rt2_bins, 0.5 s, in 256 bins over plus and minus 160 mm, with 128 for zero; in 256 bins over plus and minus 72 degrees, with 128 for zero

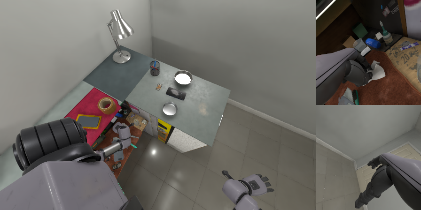R 534 -364 217, 26 -48 -84, 89 -21 40, 96, tips 15 -12 123, 26 105 124, 5 106 125, -16 106 122, -40 102 103. L 121 431 15, 0 2 -100, 24 -97 -2, 0, tips 16 -44 121, 21 -57 124, 5 -55 123, -12 -42 57, -27 -39 53. Base. Camera 199 48 967, 28 34 -90, 78 -63 0

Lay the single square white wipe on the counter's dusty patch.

0 128 128 128 128 128 128 0 128 128 128 128 128 128 128 128 128 128 128 128 128 128 128 128 126 136 128 128 128 255 128 126 128 128 130 128 128 130 128 128 128 127 128 127 127 128 128 128
